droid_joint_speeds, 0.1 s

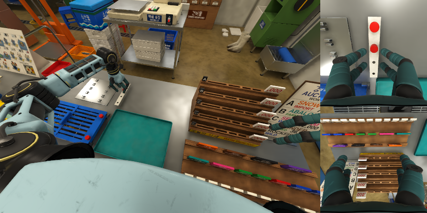R joints 109 90 -71 136 119 -115 -38, 283 -312 312, 0 0 -100, 0 100 0, 112, tips 19 -66 131, 19 66 131, -19 66 131, -19 -66 131. L joints 56 59 -60 85 -107 88 -69, 511 373 60, 0 0 -100, 0 -100 0, 29, tips 19 23 131, 19 -23 131, -19 -23 131, -19 23 131. Torso joints 687. Base. Camera 125 18 574, 52 14 -84, 25 -97 0

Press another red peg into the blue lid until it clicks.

[0.00, 0.00, 0.00, 0.00, 0.00, 0.00, 0.00, 0.00, 0.000, 0.000, 0.000, 0.000, 0.000, 0.000, 0.000, 0.000, 0.000, 0.000, 0.000, 0.000, -0.06, -0.05, -0.03, -0.08, -0.04, -0.10, -0.03, 0.74, 0.000, 0.000, 0.000, 0.000, 0.000, 0.000, 0.000, 0.000, 0.000, 0.000, 0.000, 0.000, 0.000, 0.000, 0.000, 0.00]
